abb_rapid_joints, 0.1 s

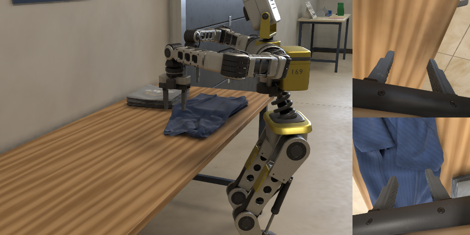R joints 105 68 -95 125 -80 94 -16, 348 -259 1003, 0 -1 -100, 96 -29 0, 50. L joints 103 53 -96 106 -82 92 -62, 433 235 1003, 1 0 -100, -91 41 0, 60. Torso joints 402. Base. Camera 441 1891 1457, -1 -96 -29, -100 1 -1
T_ROB_R: MoveAbsJ [105.0,67.6,-95.0,125.2,-80.5,94.2,-15.7], vmax, fine, tool0;
T_ROB_R: g_MoveTo 49.7;
T_ROB_L: MoveAbsJ [102.9,53.3,-95.8,105.5,-81.7,92.3,-62.1], vmax, fine, tool0;
T_ROB_L: g_MoveTo 59.8;
Set_torso [402.1];
Set_base [0.0,0.0,0.0];

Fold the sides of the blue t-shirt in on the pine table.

T_ROB_R: MoveAbsJ [105.0,68.2,-94.9,125.4,-80.5,94.3,-15.5], vmax, fine, tool0;
T_ROB_L: MoveAbsJ [102.5,51.2,-95.6,104.3,-81.7,92.1,-62.6], vmax, fine, tool0;
Set_base [0.0,0.0,0.9];
